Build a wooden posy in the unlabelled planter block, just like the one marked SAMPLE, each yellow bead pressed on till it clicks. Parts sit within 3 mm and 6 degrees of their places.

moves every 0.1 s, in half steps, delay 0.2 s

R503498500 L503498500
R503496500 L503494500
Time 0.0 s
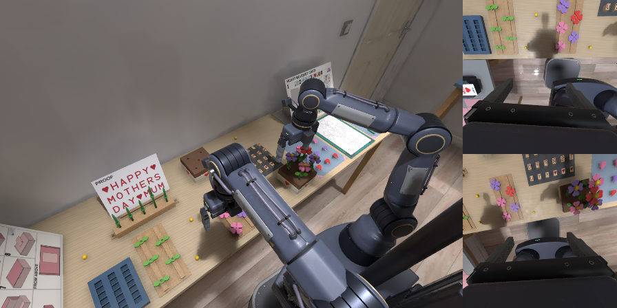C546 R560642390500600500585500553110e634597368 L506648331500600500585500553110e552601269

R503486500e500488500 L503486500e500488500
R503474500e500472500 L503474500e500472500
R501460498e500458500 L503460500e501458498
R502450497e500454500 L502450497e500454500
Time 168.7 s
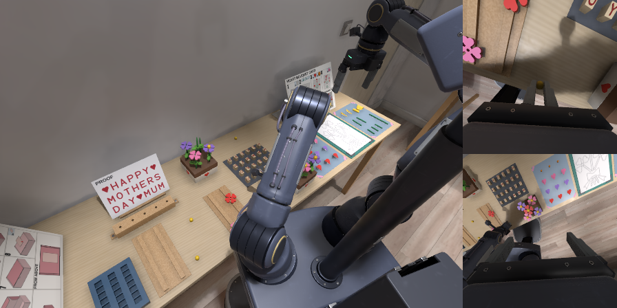C546 R607601429500600500595500530110e639556359 L552713387500600500559500581015e551579367

L498388499
L498388499
L498390499
L498396499
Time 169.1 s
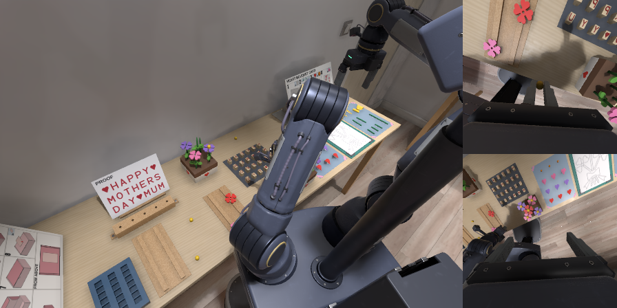C546 R607601429500600500595500530110e639556359 L552693387501600500559499581015e548564347

L498404499
L498426499
L498452499
L500476500
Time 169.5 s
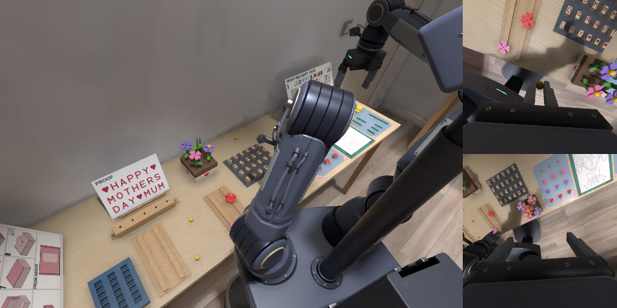C546 R607601429500600500595500530110e639556359 L552669386501600500559499581015e541556331

hold
hold
hold
L500498497
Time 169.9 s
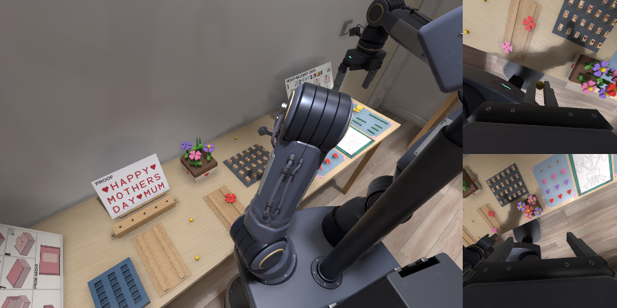C546 R607601429500600500595500530110e639556359 L552663387500600500559500581015e538555327

hold
B503495502
B507485505
B513472510
B518462514
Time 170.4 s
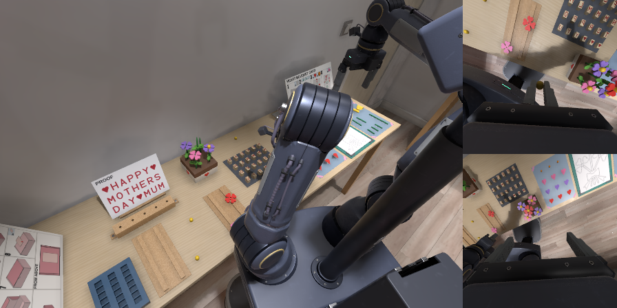C546 R607601429500600500595500531110e640556359 L552663387500600500559500581015e539555327

B522454517
B526447519
B529441521
B530438522
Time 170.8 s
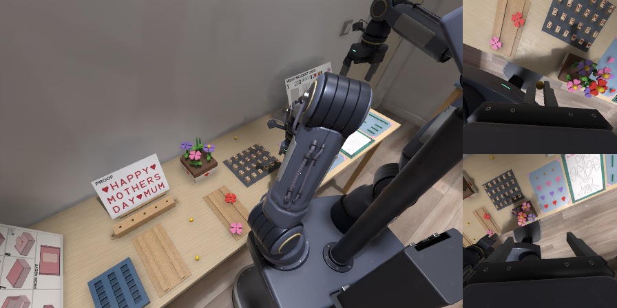C546 R615601443500600500594500535110e649556372 L562663399500600500555500583015e550555336

B529439522
B529440522
B527445520
B525450518
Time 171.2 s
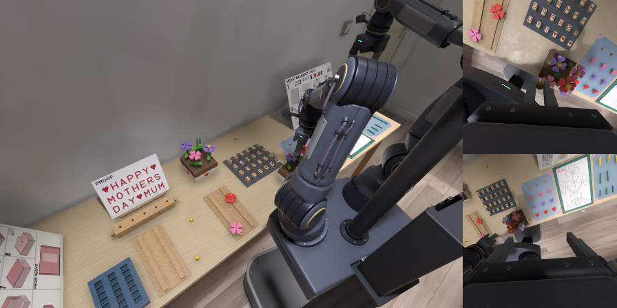C546 R626601462500600500592500540110e665556396 L575663415500600500551500586015e568555354

B520458515
B515468512
B510478508
hold
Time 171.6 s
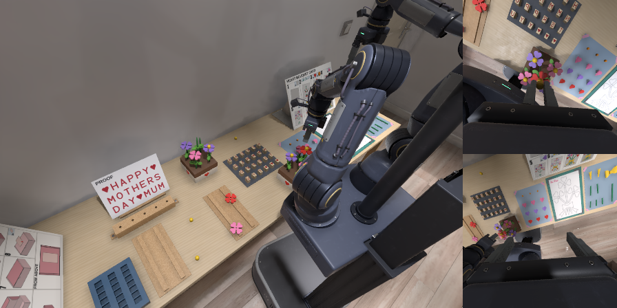C546 R635601482500600500589500545110e677556416 L588663432500600500546500589015e582555369

hold
hold
hold
hold
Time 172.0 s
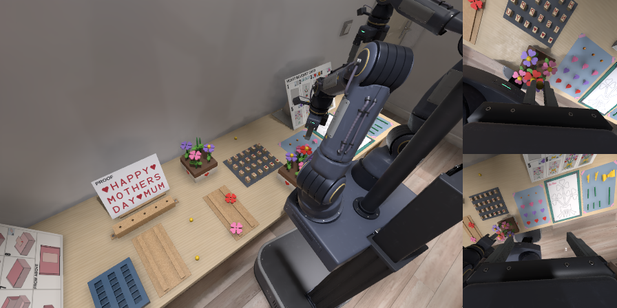C546 R636601485500600500589500546110e680556422 L589663435500600500545500589015e586555373

hold
hold
hold
L477494497500502500500
